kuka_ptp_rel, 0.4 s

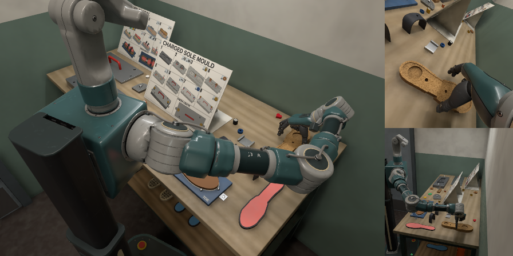R joints 59 62 -56 60 111 -80 -80, 555 -415 46, 0 -1 -100, 36 93 -1, 90, tips 15 -6 125, 24 100 126, 6 99 126, -10 40 66, -22 39 59. Torso joints 684. Base. Camera -270 -401 772, 65 34 -68, 46 -89 -1

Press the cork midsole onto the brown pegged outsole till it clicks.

PTP_REL {A1 -1.78, A2 -1.53, A3 0.23, A4 -2.66, A5 -0.14, A6 1.18, A7 -2.50}
GRIP(79.7)
SET_thumb({thumb_x -0.1, thumb_y 4.8, thumb_z -0.2})
SET_index({index_x -0.8, index_y -5.0, index_z 0.8})
SET_middle({middle_x 0.0, middle_y -5.2, middle_z 0.0})
SET_ring({ring_x 0.1, ring_y -0.3, ring_z -0.5})
